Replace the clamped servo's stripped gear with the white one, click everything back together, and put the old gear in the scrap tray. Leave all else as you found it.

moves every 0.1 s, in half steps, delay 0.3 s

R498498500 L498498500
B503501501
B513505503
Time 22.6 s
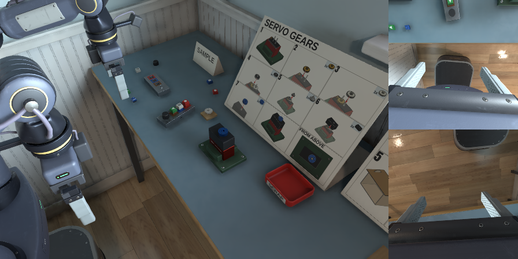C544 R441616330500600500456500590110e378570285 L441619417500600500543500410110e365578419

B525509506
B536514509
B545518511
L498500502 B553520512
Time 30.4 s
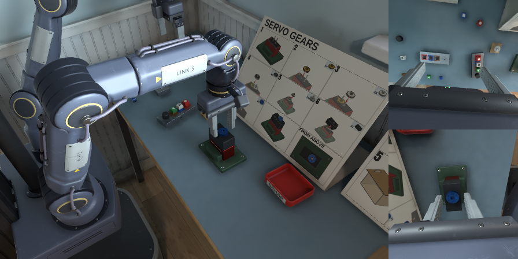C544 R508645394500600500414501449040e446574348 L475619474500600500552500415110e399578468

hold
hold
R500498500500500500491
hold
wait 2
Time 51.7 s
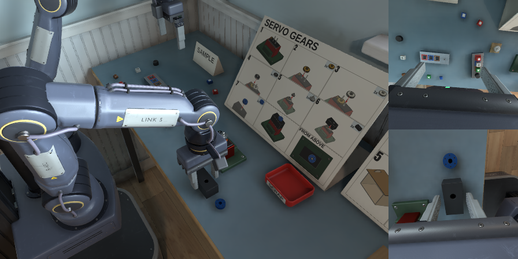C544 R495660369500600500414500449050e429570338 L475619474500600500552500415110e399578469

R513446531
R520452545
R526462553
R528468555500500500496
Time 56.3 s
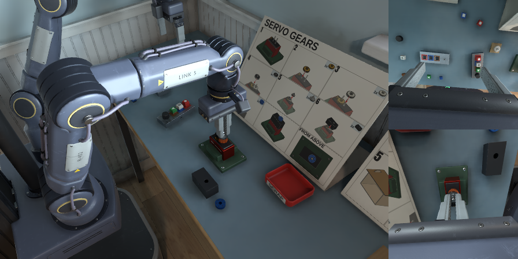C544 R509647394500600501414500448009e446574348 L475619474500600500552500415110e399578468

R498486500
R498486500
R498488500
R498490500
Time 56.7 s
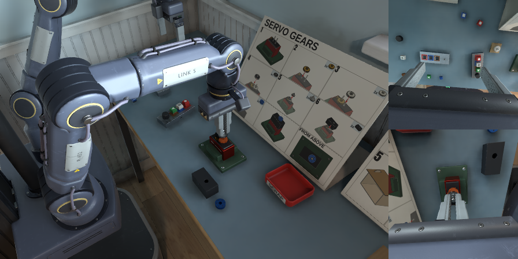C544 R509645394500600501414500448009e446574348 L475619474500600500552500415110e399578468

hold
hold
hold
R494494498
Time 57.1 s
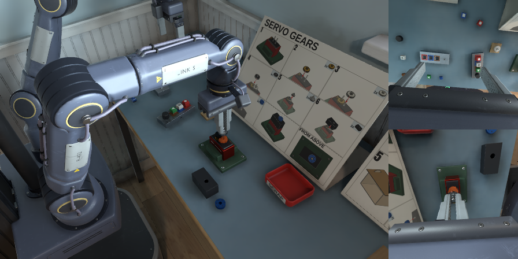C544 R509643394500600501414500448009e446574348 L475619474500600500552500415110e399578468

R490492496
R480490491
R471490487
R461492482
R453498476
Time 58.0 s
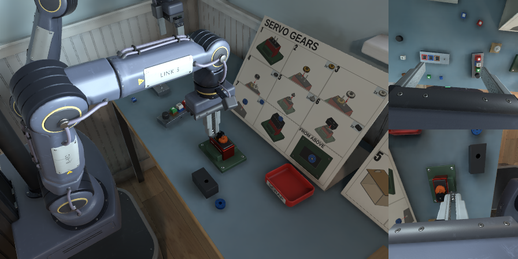C544 R499641389500600501414500448009e435571342 L475619474500600500552500415110e399578468

R467546481
R479556489
R490556496
R494552500
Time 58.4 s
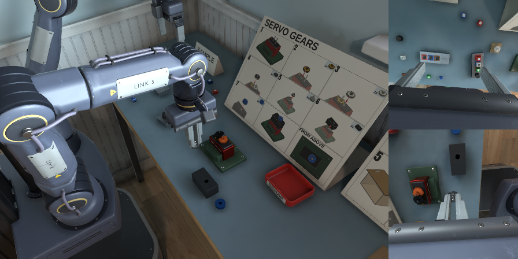C544 R488647383500600501414500448009e427570338 L475619474500600500552500415110e399578469

R496544500
R498532500
R500522500
R498514500
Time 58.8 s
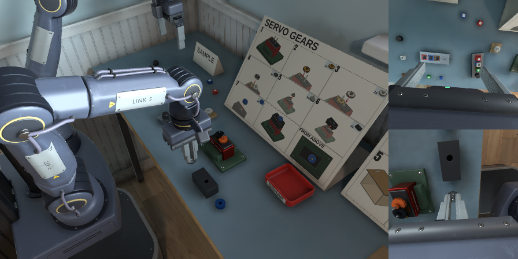C544 R486659383499600501414500448009e429570339 L475619474500600500552500415110e399578469

hold
hold
hold
R500498500
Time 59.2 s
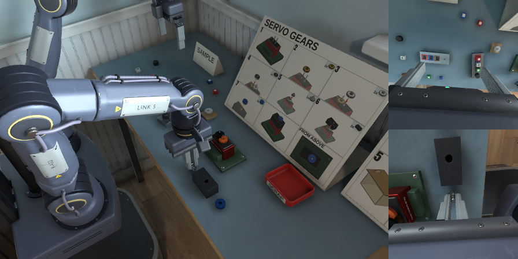C544 R486664383499600501414500448009e431570339 L475619474500600500552500415110e399578469

R500500500
R498502500
R498502500
R498502500
R498502500
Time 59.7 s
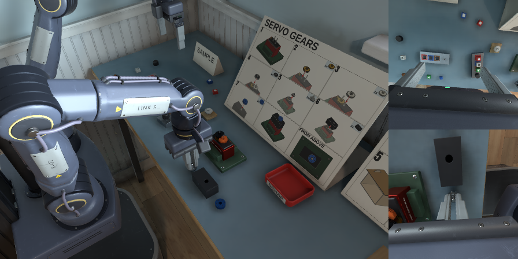C544 R486664383499600501414500448009e431570339 L475619474500600500552500415110e399578469

R498502500
R498502500
R498502500
R498502500
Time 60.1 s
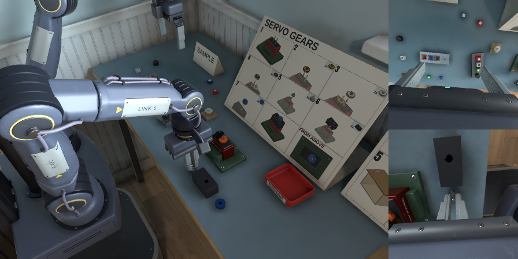C544 R486665383500600501414500448009e431571340 L475619474500600500552500415110e399578469

R498502500
R498502500
R498502500
R498502500
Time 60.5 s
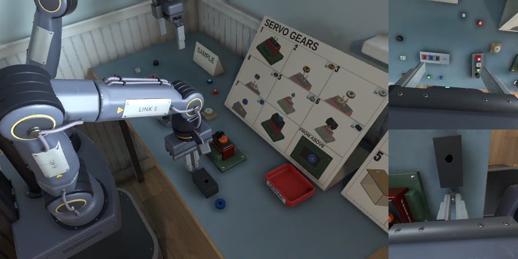C544 R486666383499600501414500448009e432571340 L475619474500600500552500415110e399578469

R498498500
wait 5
R498498500500500500513
hold
hold
hold
hold
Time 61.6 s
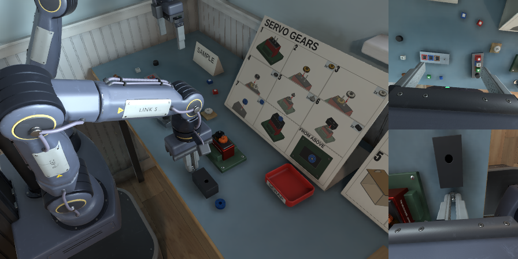C544 R486666383499600501414500448010e432571340 L475619474500600500552500415110e399578469

hold
R498494500
R498488500
R498476500500500498500
R498466500500500498504
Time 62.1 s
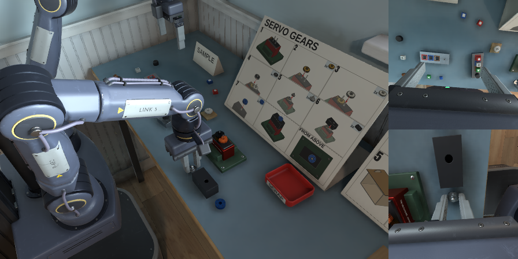C544 R486666383499600501414500448022e432571340 L475619474500600500552500415110e399578469

R498454500
R502448502500500500507
R510442508
R519440515498500500505
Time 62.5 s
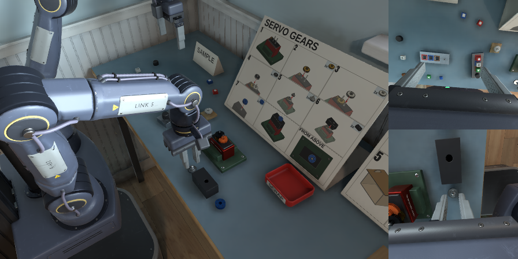C544 R486659383500600501414501448022e428570338 L475619474500600500552500415110e399578469

R527446525
R537454530500502500504
R546468534
R548484536500500500503
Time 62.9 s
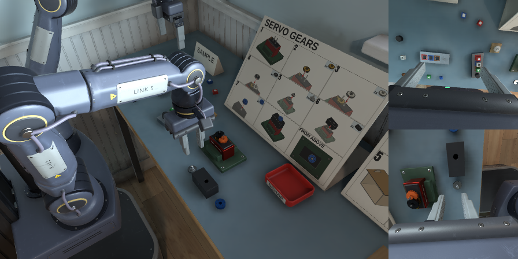C544 R491646386500600500414500448032e430570339 L475619474500600500552500415110e399578469

R546496536
R541502532
R531510523500500498500
R521516515
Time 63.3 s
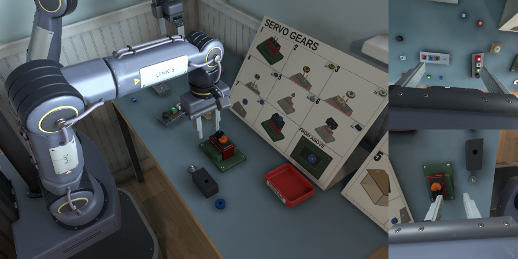C544 R501642394500600500414500449039e441572345 L475619474500600500552500415110e399578468

R510514508
R502512502
hold
hold
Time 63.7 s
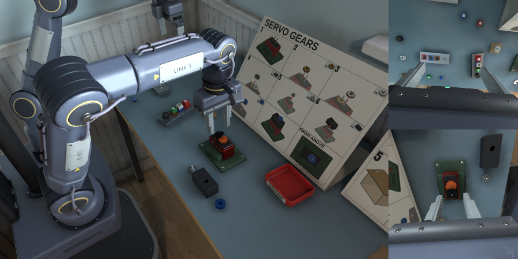C544 R506645397500600500414500449039e446574349 L475619474500600500552500415110e399578468

hold
R498502500
R498506500500500500497
R498508500
R498512500
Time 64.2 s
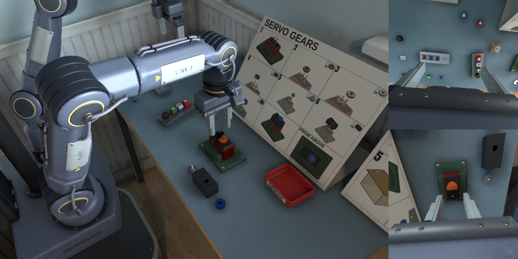C544 R506646397500600500414500449039e446574349 L475619474500600500552500415110e399578468

R498514500500500500496
R500512500
R500510500
R498506500
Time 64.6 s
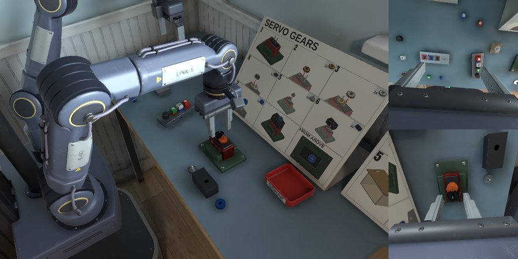C544 R506649397500600500414500449035e447574349 L475619474500600500552500415110e399578468

R498502500
hold
hold
hold
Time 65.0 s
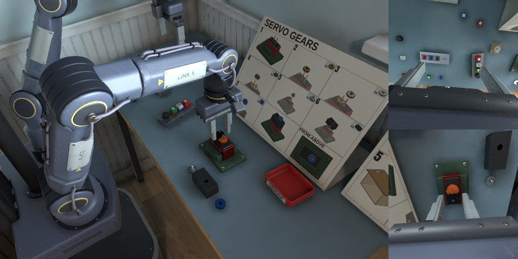C544 R507651397500600500414500449035e447574349 L475619474500600500552500415110e399578468

R498500502500500500496
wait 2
R498498500500500498496
hold
R496500500500500500496
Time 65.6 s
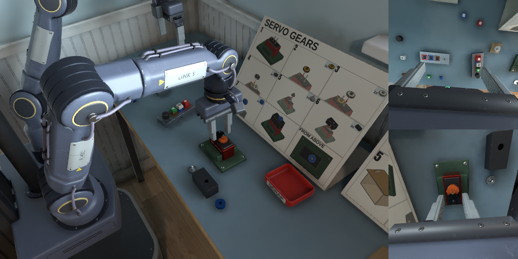C544 R507651398500600500414500449031e448574350 L475619474500600500552500415110e399578468

hold
R498498500500500500496
hold
hold
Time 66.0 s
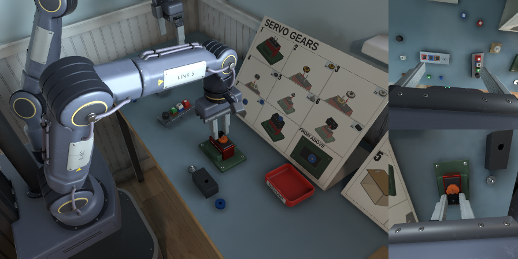C544 R507651398500600500414500449023e447574349 L475619474500600500552500415110e399578468

hold
R498498500500500500496
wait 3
R498496500
R498494500
R498492500
R498490500
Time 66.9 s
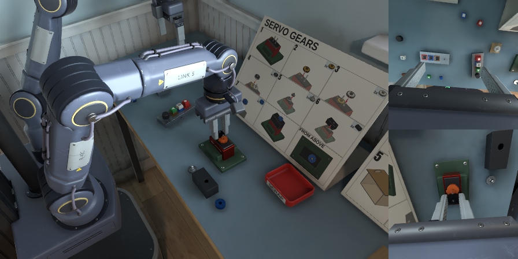C544 R507651398500600500414500449022e447574350 L475619474500600500552500415110e399578468

R498490500
R498488500
R498488500
R498488500
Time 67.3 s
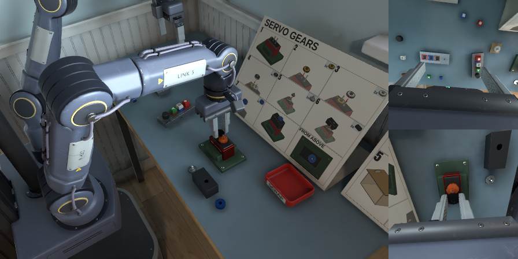C544 R507650398500600500414500449022e447574349 L475619474500600500552500415110e399578468

R498486500
R498488500
hold
hold
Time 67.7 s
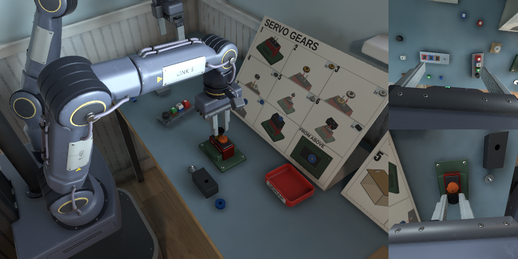C544 R507647398500600500414500449022e447574349 L475619474500600500552500415110e399578468

hold
R496494500
R492488498
R482486497
R470488493
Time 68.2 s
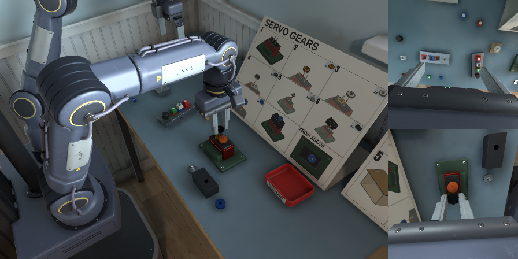C544 R506646398500600500414500449022e446574349 L475619474500600500552500415110e399578468

R458490492
R448492490
R437496489
R433502489
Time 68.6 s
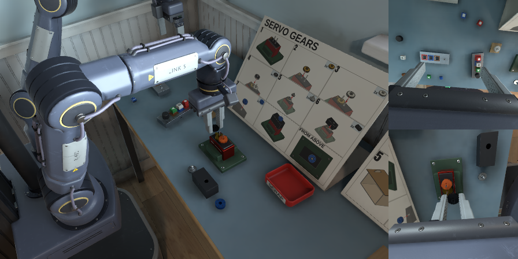C544 R501644396501600500414501449022e441572346 L475619474500600500552500415110e399578468

R435516489
R440530491
R456544492
R474554495
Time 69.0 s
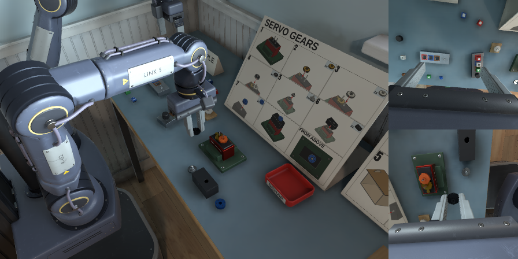C544 R489644394501600500414501449022e434571342 L475619474500600500552500415110e399578468

R486560497
R494552498
R498544500
R498536500
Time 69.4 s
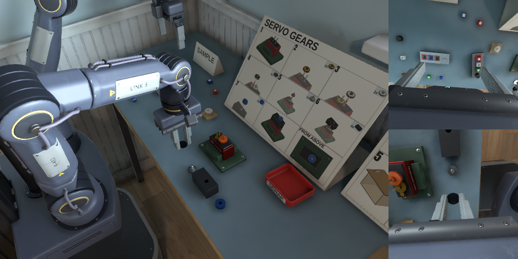C544 R481655393500600500414500449022e429570339 L475619474500600500552500415110e399578469

R498526500
R500514500
hold
R498500500
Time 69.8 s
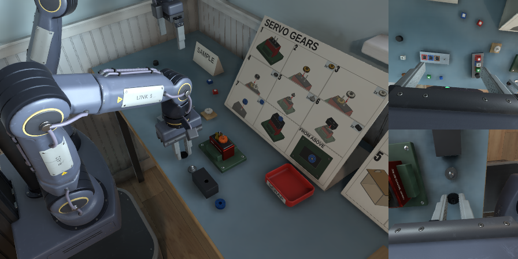C544 R480665393500600500414500449022e433571341 L475619474500600500552500415110e399578469

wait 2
R498500500
hold
R498502500
R498502500
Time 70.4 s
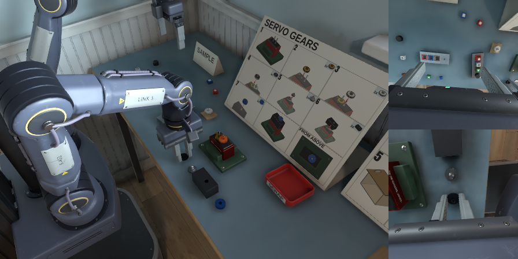C544 R481666393500600500414500449022e434571342 L475619474500600500552500415110e399578469

R498502500
R498502500
R498502500
R498502500
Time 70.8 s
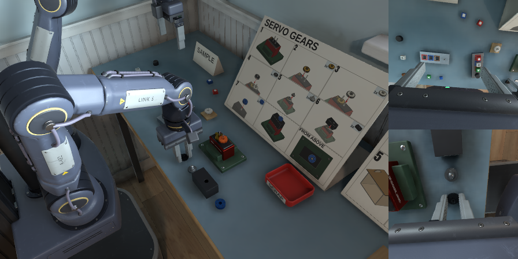C544 R481667393500600500414500449022e434571342 L475619474500600500552500415110e399578469

hold
R498502498
R498502500
R498502500
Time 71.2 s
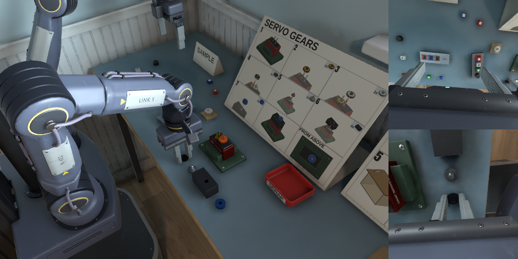C544 R481668393500600500414500449022e434571342 L475619474500600500552500415110e399578469

R500502500
R498498500
hold
hold
hold
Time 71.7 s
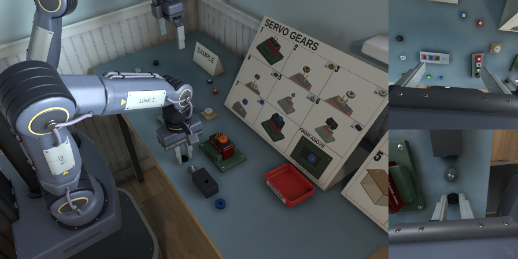C544 R481668393500600500414500449022e435571342 L475619474500600500552500415110e399578469

hold
hold
R500498500500500500514
R500498500500500500513
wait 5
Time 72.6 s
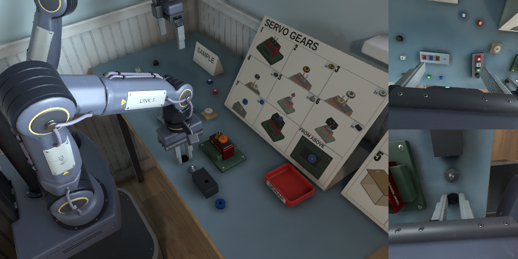C544 R481668393500600500414500449022e435571342 L475619474500600500552500415110e399578469

hold
R498496500
R498490500
R498478500
R498470500
R496462500
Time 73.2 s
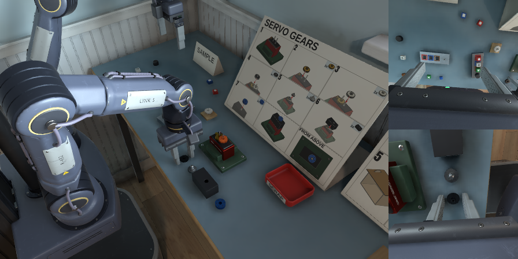C544 R481668393500600500414500449035e434571342 L475619474500600500552500415110e399578469

R498456500
R502448500
R510446500
R524444501
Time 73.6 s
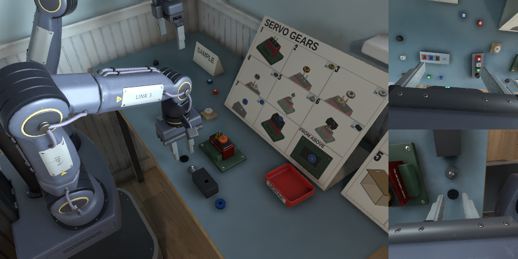C544 R481661393500600500414500449035e431570340 L475619474500600500552500415110e399578469

R538448502
R550454502
R556462502
R562476503
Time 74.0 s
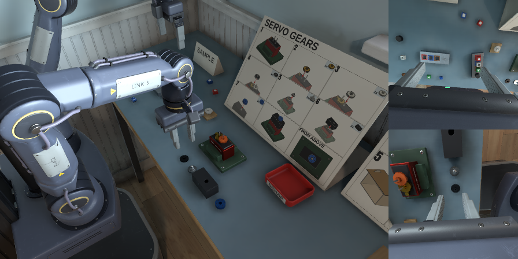C544 R485649393500600500414500449035e431570340 L475619474500600500552500415110e399578469

R564492503
R562502503
R554510504
R536524502
